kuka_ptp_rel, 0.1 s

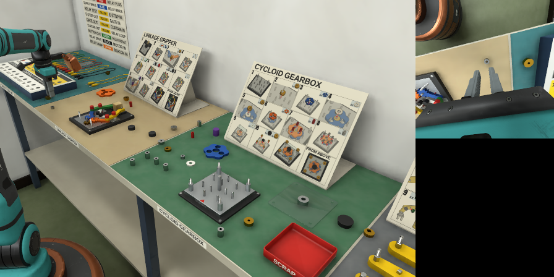R joints -31 0 104 0 76 50, 567 300 923, 0 0 -100, 32 95 0, 20. Base. Camera -370 -927 1498, 77 39 -50, 45 -89 0

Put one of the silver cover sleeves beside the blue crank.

PTP_REL {A1 0.00, A2 0.03, A3 0.24, A4 0.00, A5 -0.28, A6 0.00}
